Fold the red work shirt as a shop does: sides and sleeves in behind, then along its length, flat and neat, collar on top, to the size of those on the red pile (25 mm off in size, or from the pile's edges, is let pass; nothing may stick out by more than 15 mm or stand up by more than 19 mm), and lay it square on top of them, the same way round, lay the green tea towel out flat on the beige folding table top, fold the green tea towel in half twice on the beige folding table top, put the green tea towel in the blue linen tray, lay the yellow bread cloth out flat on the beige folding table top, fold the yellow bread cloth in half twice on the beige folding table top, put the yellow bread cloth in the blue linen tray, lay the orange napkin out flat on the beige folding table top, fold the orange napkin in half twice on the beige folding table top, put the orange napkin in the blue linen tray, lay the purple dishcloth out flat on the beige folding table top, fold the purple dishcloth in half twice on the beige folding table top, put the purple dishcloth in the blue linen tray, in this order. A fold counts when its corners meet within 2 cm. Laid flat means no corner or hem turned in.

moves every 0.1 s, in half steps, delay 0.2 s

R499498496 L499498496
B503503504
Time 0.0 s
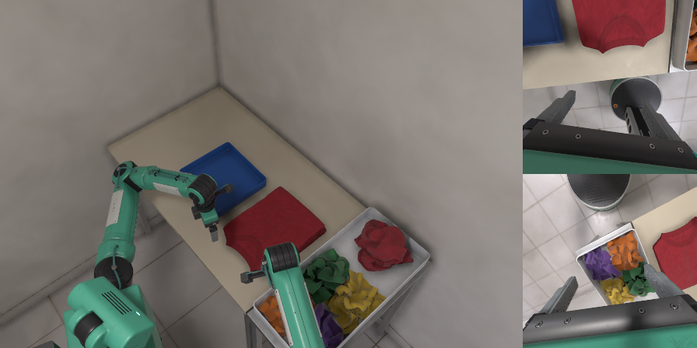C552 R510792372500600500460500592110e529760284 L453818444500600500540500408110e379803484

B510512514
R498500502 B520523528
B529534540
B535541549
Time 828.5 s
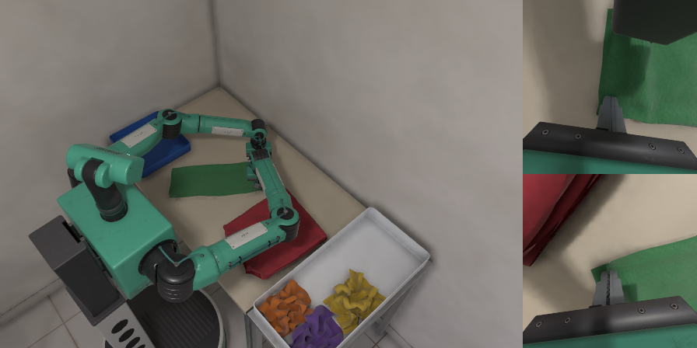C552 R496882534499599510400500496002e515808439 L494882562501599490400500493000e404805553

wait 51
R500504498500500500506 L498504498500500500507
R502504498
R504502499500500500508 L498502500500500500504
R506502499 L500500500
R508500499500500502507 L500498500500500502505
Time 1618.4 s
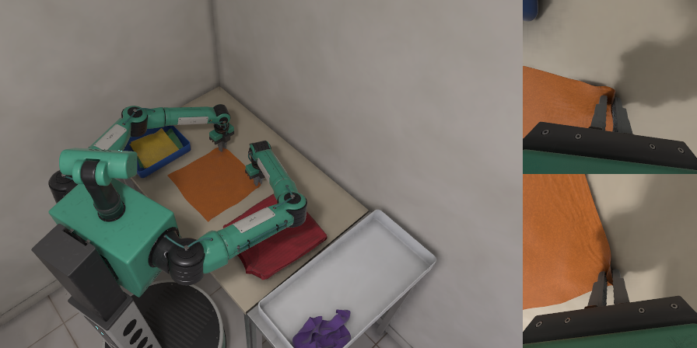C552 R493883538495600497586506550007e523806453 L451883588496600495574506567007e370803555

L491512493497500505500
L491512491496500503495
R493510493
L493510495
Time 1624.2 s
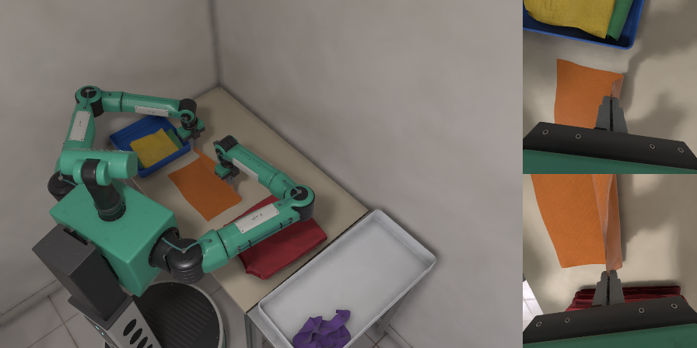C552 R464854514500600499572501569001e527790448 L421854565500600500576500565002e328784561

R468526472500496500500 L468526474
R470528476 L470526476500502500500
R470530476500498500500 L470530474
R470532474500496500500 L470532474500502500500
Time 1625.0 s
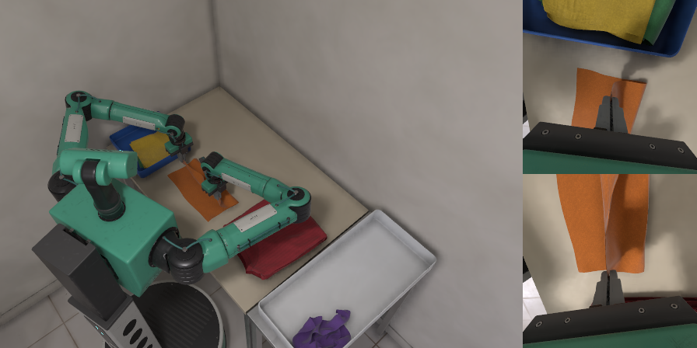C552 R451865505500600499569500572001e525796451 L409865555500600500578500563002e319789560

R474532473500494500500 L475530477500502500500
R477528477 L477526479
R479522483 L481522480
R486516486500498500500 L486516486
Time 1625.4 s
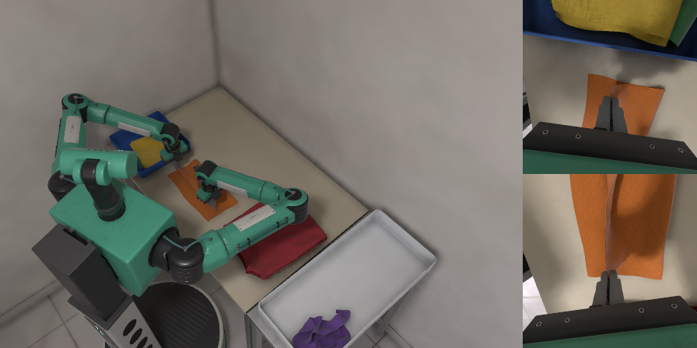C552 R445873499500600499566501575001e523802453 L403873550500600500579500562002e314792559

R491510491 L491510491
R497504494
hold
hold
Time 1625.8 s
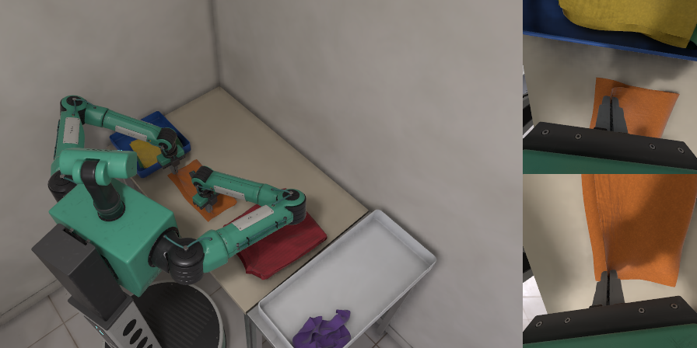C552 R443876497500600499565501576001e522804454 L400876548500600500579500562002e312793559

hold
hold
hold
L502498498
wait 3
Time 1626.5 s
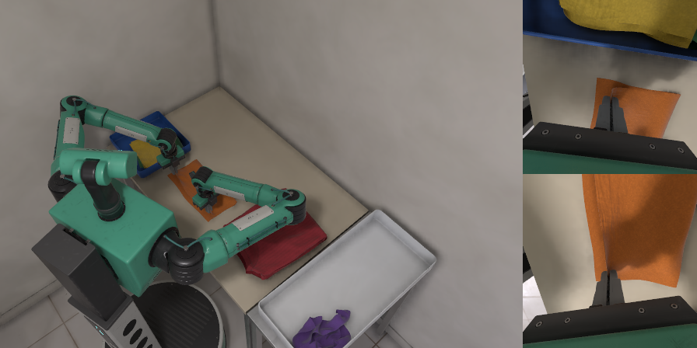C552 R443876497500600499566501576001e522804454 L400876548500600500579500562002e312793559

R502502498 L499500496
R502506498 L497504496
R499510496 L497508494
R499512496 L495510495
R499510496 L495510495
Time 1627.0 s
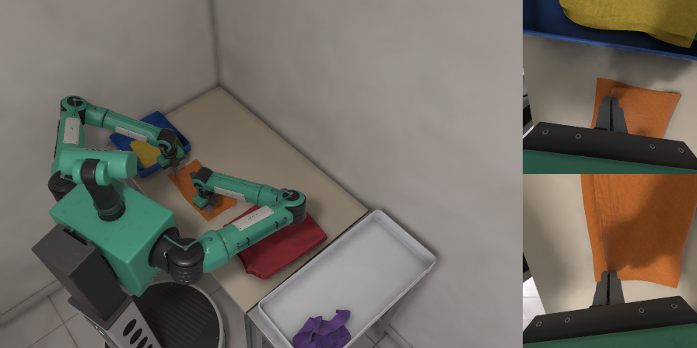C552 R443877497500600499566500576001e522804454 L400877548500600500579500562002e312793559

R499506496 L497506494
L499502496
hold
R500500498
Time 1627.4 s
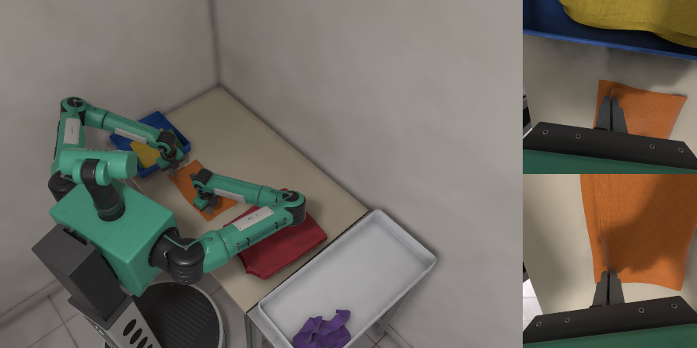C552 R443879497500600499566501576001e522806453 L399879547500600500579500562002e312795559

hold
R500500498500498500514 L500498498502500500514
Re500494500
hold
hold
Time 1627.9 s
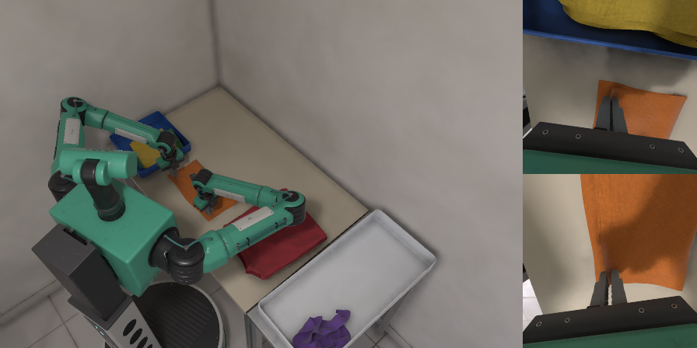C552 R443879497500600499565501576016e522806454 L399879547500600500579500562006e312795559

hold
hold
hold
hold
R499496496 L497496496
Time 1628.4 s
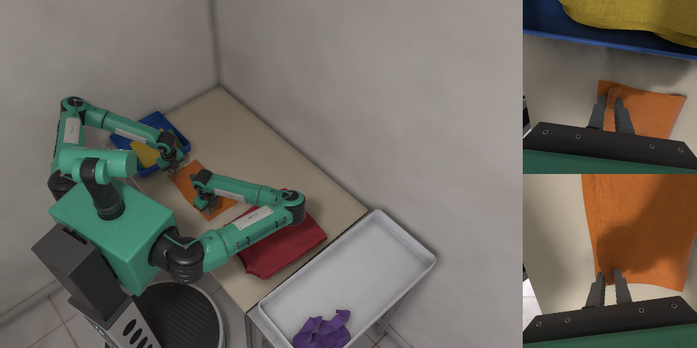C552 R443879497500600499565501576015e522805454 L399879547500600500579500562016e312794559

R497494494502500500505 L497494494500500500505
R495490493 L495490493
R493486493 L495486493
R495482493 L493480495
R495478493 L493476495
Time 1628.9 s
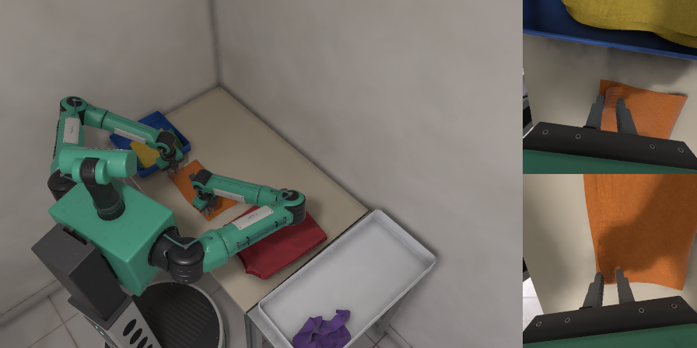C552 R442878496500600500565500576020e522805454 L399879546500600500579500562021e312794559

R497476492 L495474495
R497474492500500500505 L495474495500500500505
R499472494 L495472497
R499472496 L497472496
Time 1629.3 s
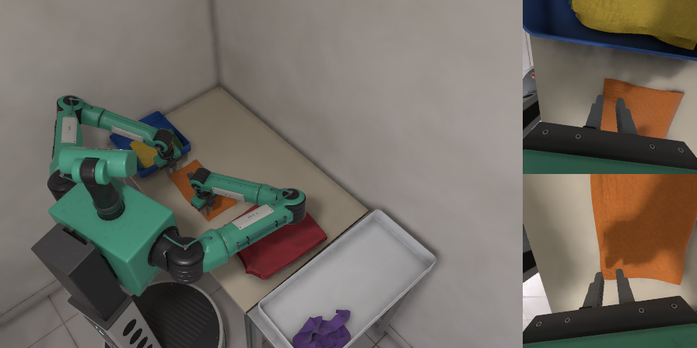C552 R441874495500600500565500576024e522802454 L397874545500600500579500562021e309791558

R499476496 L500476498
R499482496 L500480498
R499486496 L500484498
R500490498500500500503 L500490498
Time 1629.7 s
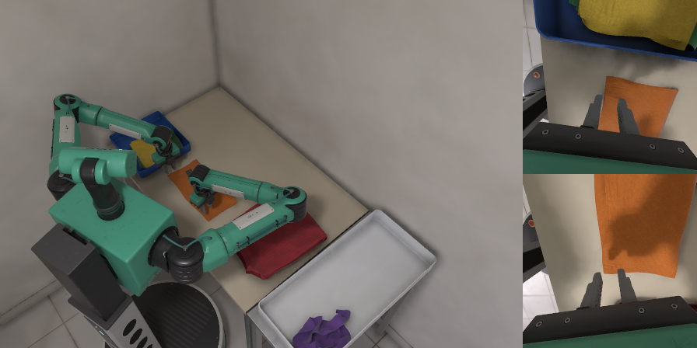C552 R441869495500600500565500576025e523800454 L397869545500600500579500562026e308790558

L500494498500500500503
R500498498500500500495
L500498498500500500495
hold
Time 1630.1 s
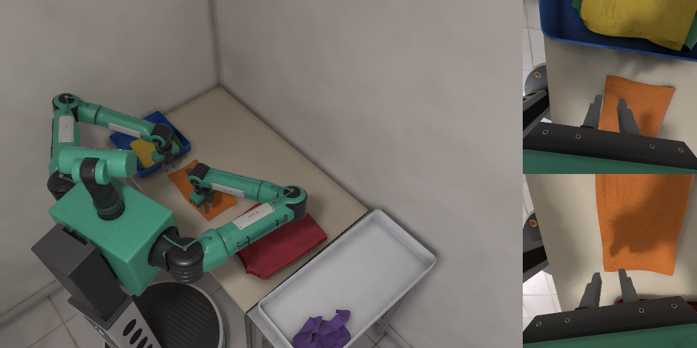C552 R441867495500600500565500576027e523799454 L397867545500600500579500562029e308789558

hold
R502498498
hold
hold
hold
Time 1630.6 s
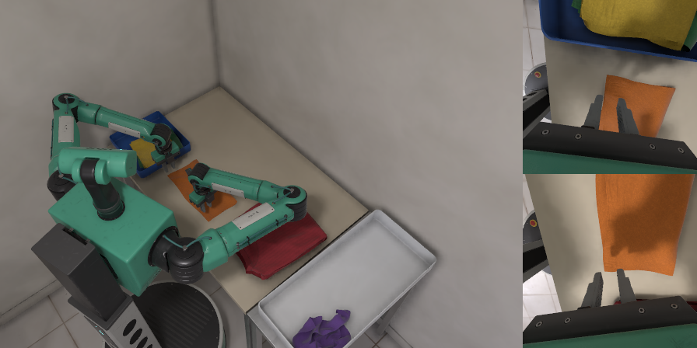C552 R441867494500600499565500576024e523799454 L397867545500600500579500562024e307789558

R500498502500504500500 L500498498500502500500
R501498506500508500505 L498498498500504500505
R504498514500516500500 L498498498500508500500
R507498521500524500500 L498498498500514500500
R510498529500532500500 L498498498500518500500
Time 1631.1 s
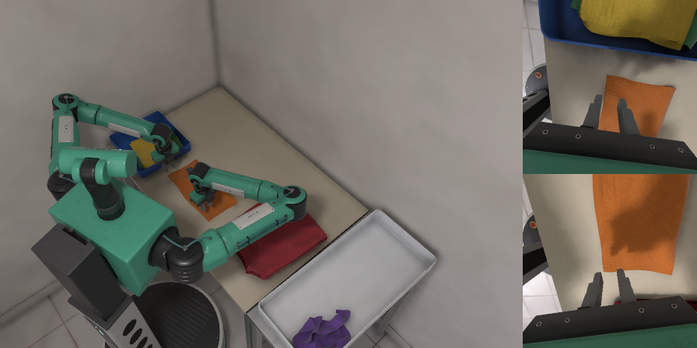C552 R441867496500600499568500573029e523799454 L396867545500600500580500560029e307789558

R510496531500534500500 L496498501500520500500
R511496533502536500500e497498506 L496498501500520500500
R511496535502538500500 L496498499500522500505e502496500
R511496535500538500505 L498498498500522500500
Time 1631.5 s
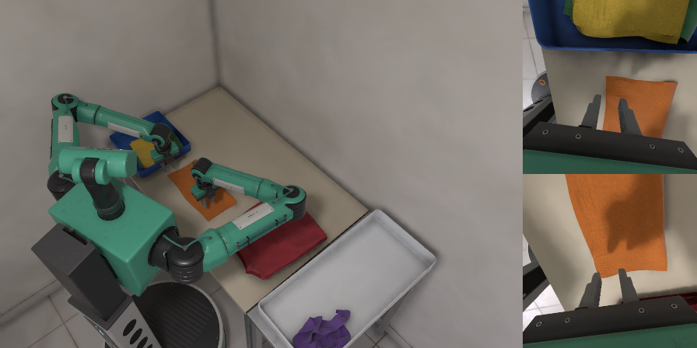C552 R443867502500600499583501556029e522799455 L396867546500600500587500549029e306789557

R511494535500536500504 L498496500502522500500
R511498533500536500500 L496500499500520500500
R511496533502536500500 L496498499500520500500
R509498535502538500500 L498498498500522500500
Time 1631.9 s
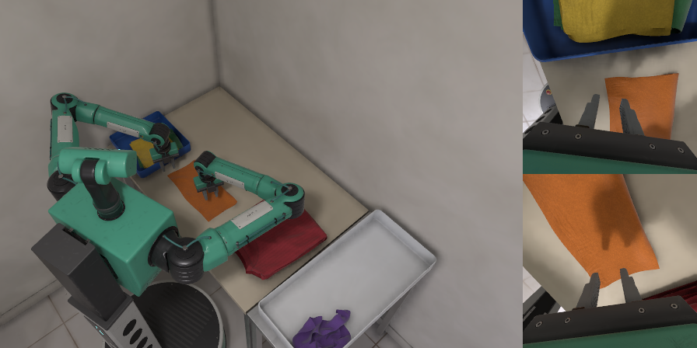C552 R445866510500600499595500532033e520799457 L395867546500600500594500535034e306788557

R507498537502538500503 L498498498500522500505
R503498540500536500500 L498500500500522500500
R500498542500536500500 L498500500500522500504
R496500547500538500500 L498500500500522500500
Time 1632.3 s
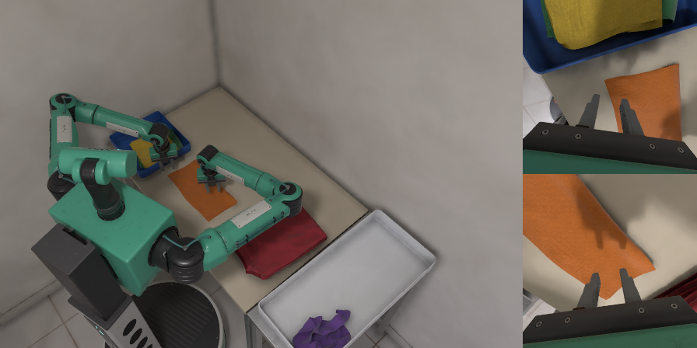C552 R447866517500600499600500508036e519800459 L395867546500600500598500521034e305788557

R493500549502538500500 L498500498500522500500
R491500550502536500500 L500500498502522500500
R489500552502536500504 L500500498502524500503
R487500552500538500500 L500502498500524500500
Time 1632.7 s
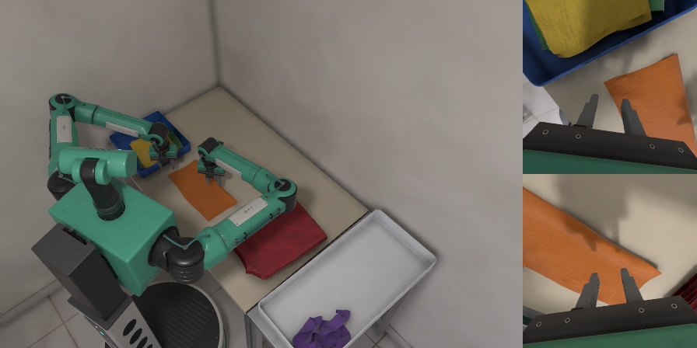C552 R446866528500600500597500478036e513801466 L394868547500600499600500503038e305788557

R487500552500538500505e476502519 L498502500500522500500e506494501
R487500552502538500500 L498502500500522500500
R487500554502536500500 L500500498500524500503
R481502555500536500500 L500502498500524500500
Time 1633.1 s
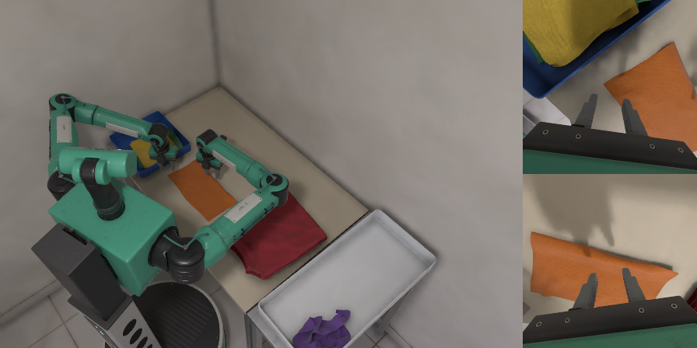C552 R443867540499600500588501452041e505802472 L394868547500600500599500487041e305788557

R473506556500536500500 L500504498500522500500
R464506559502536500504 L500506498500520500500
R456508561502536500500 L500508498500516500500
R446514562502536500497 L500514498502514502500
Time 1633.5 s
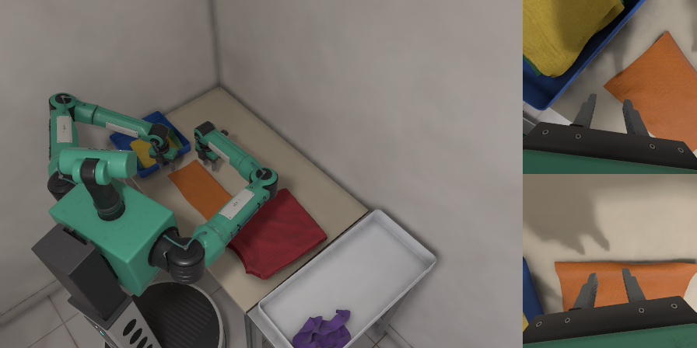C552 R440868551499600499574500433041e497803478 L394869547500600500596499472044e305788557

R443520558502534498500 L502518498502514502500
R446524548502526498500 L502522498500512500500
R454524534502516500500 L502522498
R468522520502508502500 L502520498500504500500
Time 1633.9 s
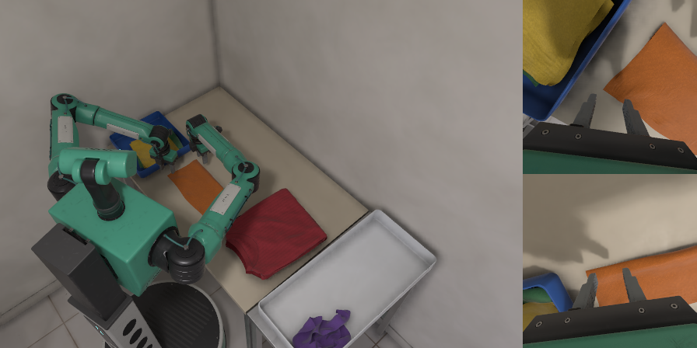C552 R429871564499600499554500416042e481805487 L394872547500600500592500461044e306789557

R483518508 L504514497
hold
R499502496 L502500498
hold
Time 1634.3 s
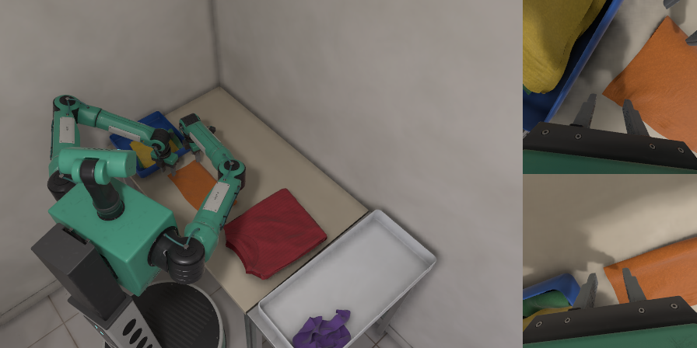C552 R422876570499600500547500412042e470808490 L394877548500600500590500457044e307791558

hold
R500508500498500498504 L500508498500498498500
R500518500 L502516498499498496500
R500522498498500498500 L501520496497500496500
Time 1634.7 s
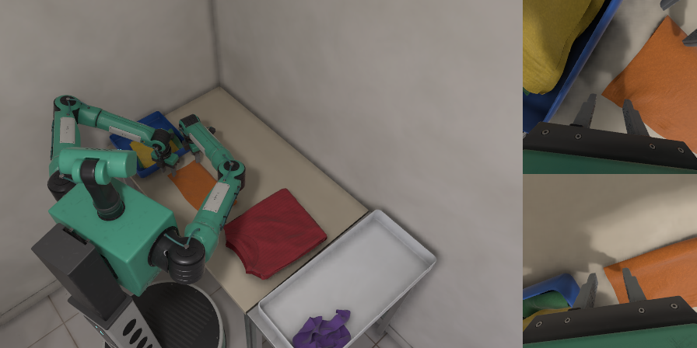C552 R422876569499600500548501412042e470808490 L394877548500600500591500458044e307791558

R502520498498500498500 L501518496497502496500
R502512498498500498500 L501510496499500496500
hold
R499498496500500500503
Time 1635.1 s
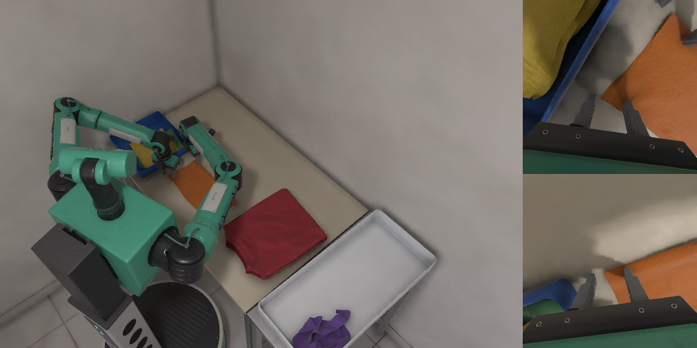C552 R422881570500600498548498412046e467810490 L394881547502600498591497458044e306794557

hold
R502498498500500500495
hold
hold
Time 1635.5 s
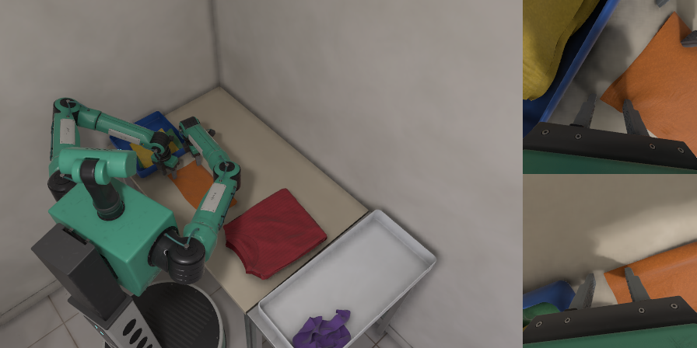C552 R422882570501600497547497412049e466811490 L394882547504600498591496458044e306794557

hold
R499500496 L500502498
R499506496 L500508498
R499510496 L499512496
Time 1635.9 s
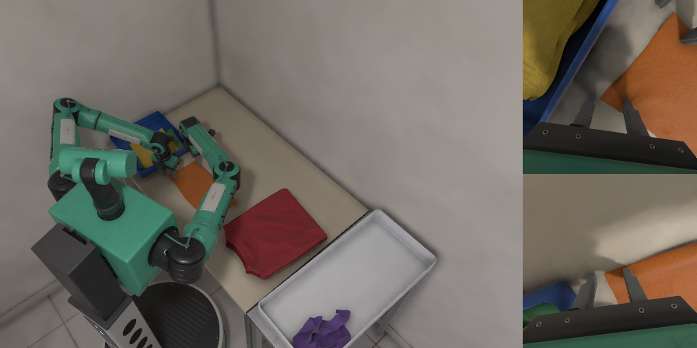C552 R422882570501600497547497412044e465811491 L394882547504600498591496458044e306794557

R502512498 L501512496
R502514498 L501514496
hold
R502516498
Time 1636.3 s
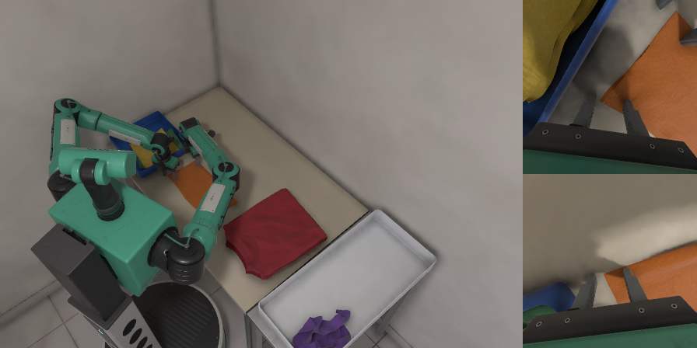C552 R422883570501600497548497412044e465811491 L394883547503600499591497458044e306795557

L502514498498500500500
R502514498
hold
hold
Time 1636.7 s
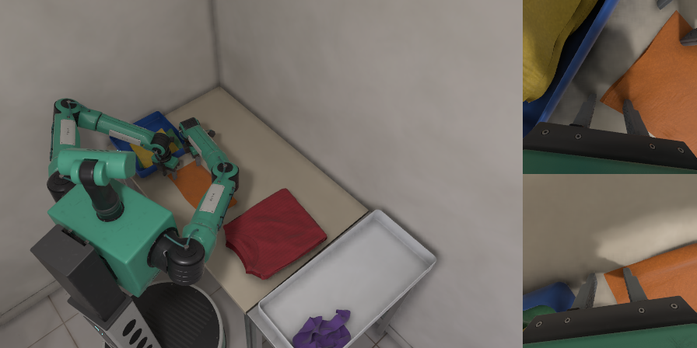C552 R422883570501600497548497412044e464812491 L394883547503600499591497458044e307795557

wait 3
R501514496500500500496 L501512496500500500496
R503514495 L503512495
R505514493500502500493 L505512495498500500495
R505514491 L505512495
R505514491502500500496 L505514495500500500496
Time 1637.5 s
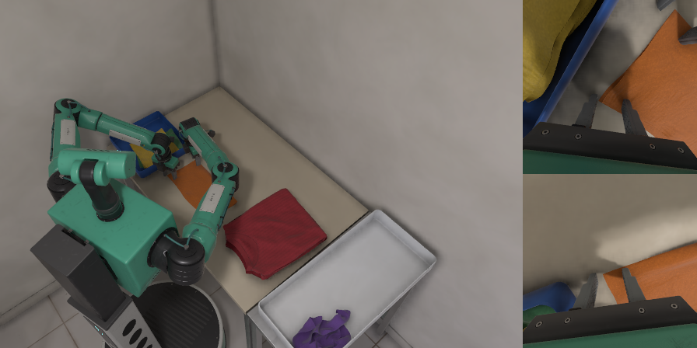C552 R422883570501600497548497412040e465812491 L394883547503600499591497458040e307795557

R505514491500500500500 L507512493
R505514493500500500496 L505512495498500500496
R505514491 L505514495
R505514493500500500496 L503514495500500500496
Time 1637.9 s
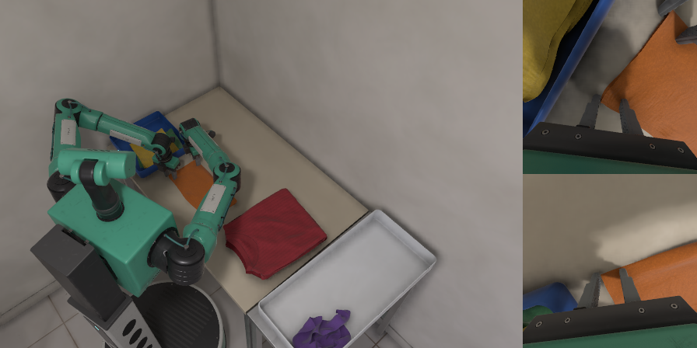C552 R422883569501600497547497412031e466812490 L395883547504600499591496458033e307795558

R505514493 L505512495500500498500
hold
R503514494500500498500 L501514496
hold
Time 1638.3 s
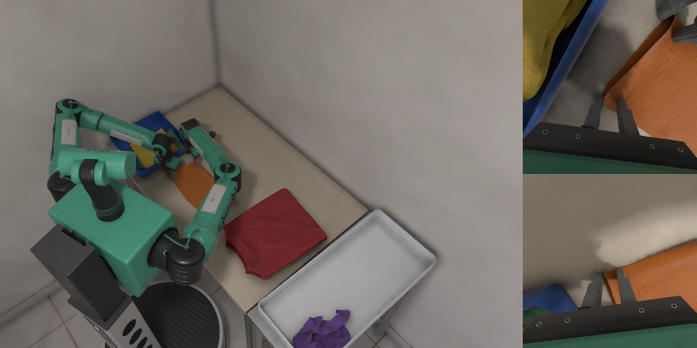C552 R422883568501600497547496412024e467812490 L396883546505600498591495458024e308795558

R503514495
hold
hold
R503514495500500500496 L503514495498500500496
R505514493 L505512495
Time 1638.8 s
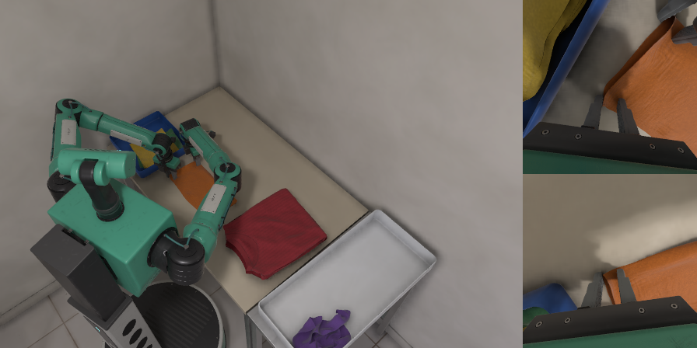C552 R422883568502600496547496412024e467811490 L396883546505600498591495458024e308795558

R505512493500500498494 L505510495498500500495
R507512491 L503510495498500498500
R507512491498502498495 L503512495498500498496
R507512491498502498500 L503512494498500498500
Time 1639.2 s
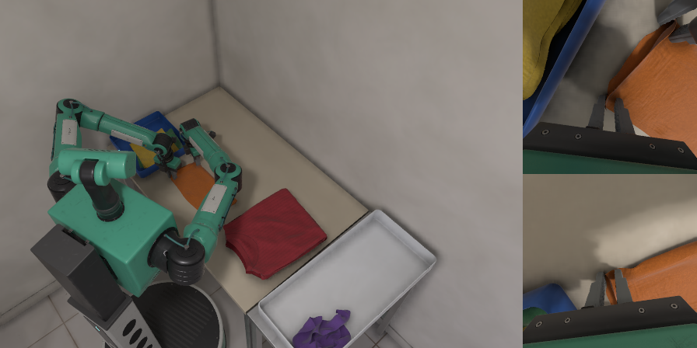C552 R423883567502600496547495412016e467811490 L397883546505600497591494458016e308796558

R507512493498500498495 L503512494498500498497
R507512493495500497500 L503510494497500496500
R507512491495500497494 L503510495497500496497
R507512491495500497500 L505512493
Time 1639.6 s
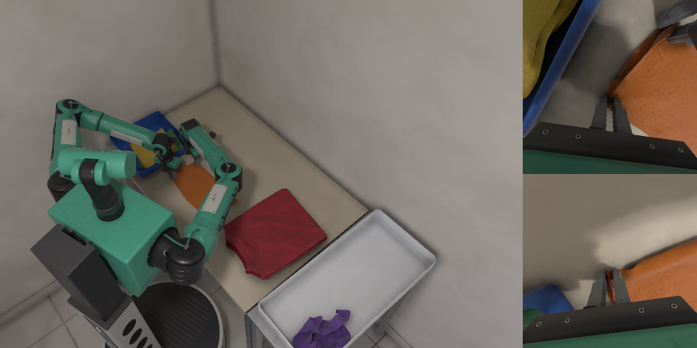C552 R423883567503600494547493412012e467811490 L398883546508600496590491458010e307796557

R507512491495500497495
R505512493496500499495 L503510495
hold
hold
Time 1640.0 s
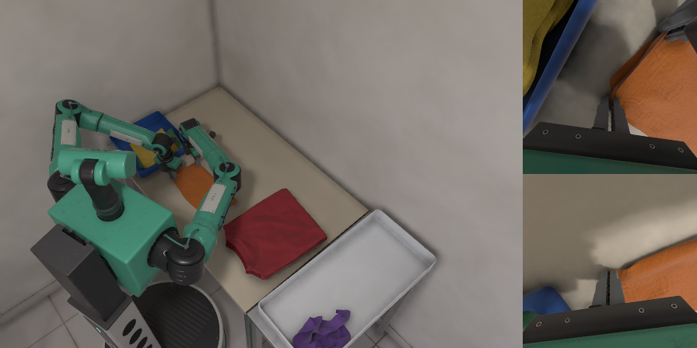C552 R424883566505600492547490412002e466811490 L399883545509599496590490458006e307796557

R503514495 L499512496
hold
R503512495
L500512498498500500500
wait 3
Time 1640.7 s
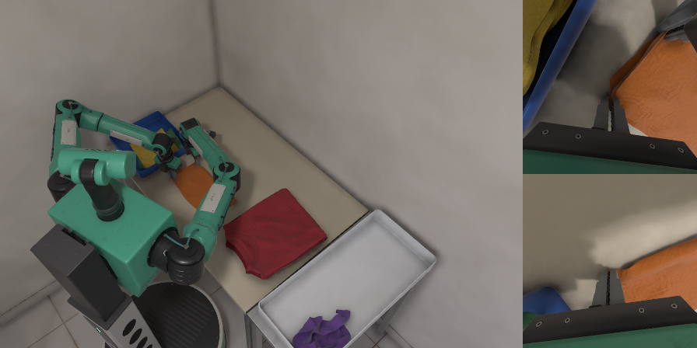C552 R424883566504600491547490412002e466811490 L399883545509599495590489458005e307796557

hold
R503514495
hold
R503512495
hold
hold
L499510496
hold
L500512498
hold
hold
R503514495
hold
R503512495
hold
hold
hold
R503514495
L500510498
R503512495
L500512498
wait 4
R503514495
hold
R503512495
hold
hold
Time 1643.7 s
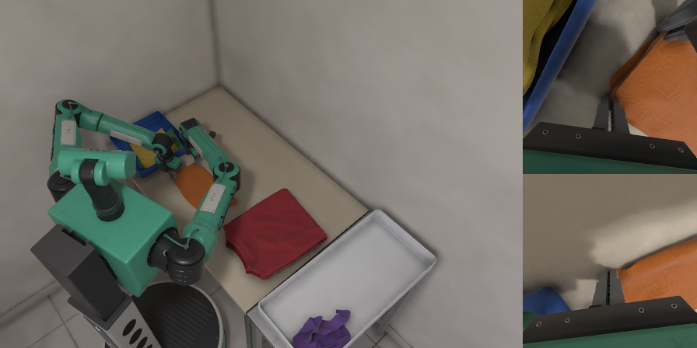C552 R424883566504600491547490412002e466811490 L399883545509599495590489458005e307796557

hold
L500510498
R503514495
L499512496
R503512495
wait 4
L500510498
hold
hold
L499512496
hold
hold
R503510495 L500508498
R503506495 L500506498
R501504496 L500504498
R501502496 L497502496
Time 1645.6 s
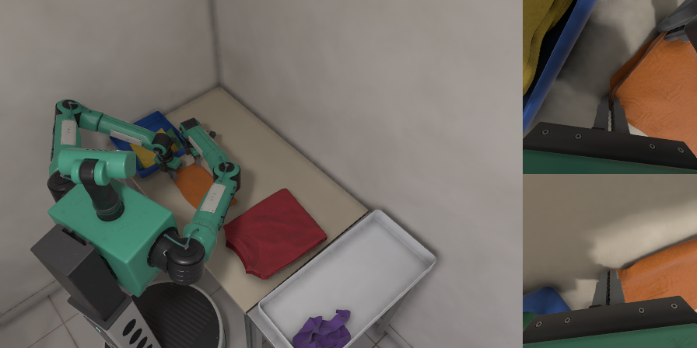C552 R424883566504600491547490412002e466811490 L399883545509599495590489458005e307796557

hold
R501500496 L500500498500500500495
L500500498
hold
R502500498
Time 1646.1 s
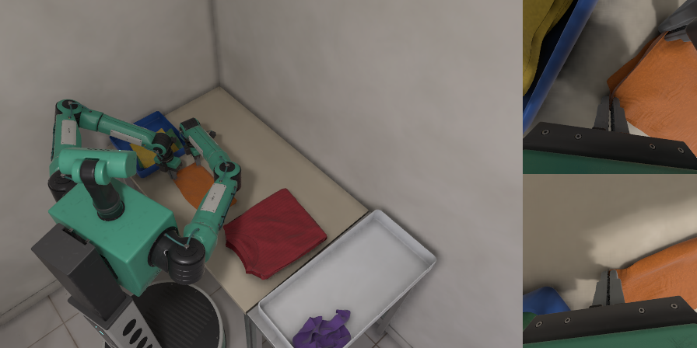C552 R424883566505599491547490412002e466811490 L399883545509599495590489458004e307796557

hold
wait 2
R502498498504500501500 L500498498503500504500
R500494498508500503500 L500496498503500508500
R502488500513500504500 L500490498506500513500
